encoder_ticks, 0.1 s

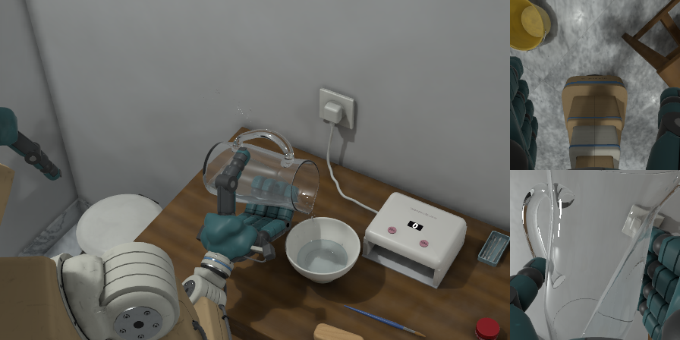R joints -6 13 88 63 48 106, 522 -503 197, 72 -59 36, 4 -48 -87, 104, tips 0 -69 180, 43 61 183, 14 61 183, -14 61 183, -43 61 183. L joints 63 -9 59 4 -117 116, 620 -10 229, -1 0 -100, 0 -100 0, 156, tips 0 97 180, 43 -93 183, 14 -93 183, -14 -93 183, -43 -93 183. Torso joints 497. Camera -649 -286 1388, 70 -13 -70, -22 -98 -4
1978,2196,3047,2761,2591,3253,104,0,-69,180,43,61,183,14,61,183,-14,61,183,-43,61,183,2766,1944,2718,2099,721,3362,156,0,97,180,43,-93,183,14,-93,183,-14,-93,183,-43,-93,183,497

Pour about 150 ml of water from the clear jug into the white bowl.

1978,2196,3050,2766,2590,3253,89,0,-44,181,43,48,183,14,48,183,-14,48,183,-43,48,183,2765,1944,2719,2098,721,3362,156,0,97,180,43,-93,183,14,-93,183,-14,-93,183,-43,-93,183,497
